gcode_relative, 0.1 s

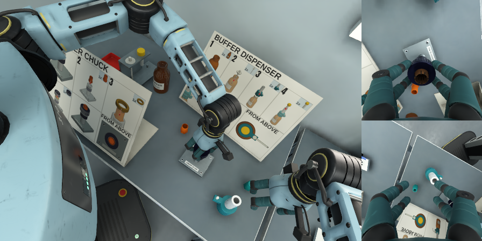R 481 -226 204, 0 0 -100, -83 56 0, 48, tips 19 -32 131, 19 32 131, -19 32 131, -19 -32 131. L 438 -12 100, 0 0 -100, -99 -11 0, 37, tips 19 26 131, 19 -27 131, -19 -27 131, -19 26 131. Base. Camera 195 -188 695, 32 43 -85, 89 -43 12

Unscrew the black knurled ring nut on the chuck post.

T1 G91 G1 X0.0 Y0.0 Z0.0 A0.0 B0.0 C0.0 S48.0
T2 G91 G1 X-0.7 Y0.1 Z-0.3 A-0.1 B0.0 C11.7 S19.5
T2 M100 (thumb) 0.0 -3.1 -1.6
T2 M100 (index) 0.0 3.8 -3.4
T2 M100 (middle) 0.0 3.7 -2.4
T2 M100 (ring) 0.0 -4.3 -3.3
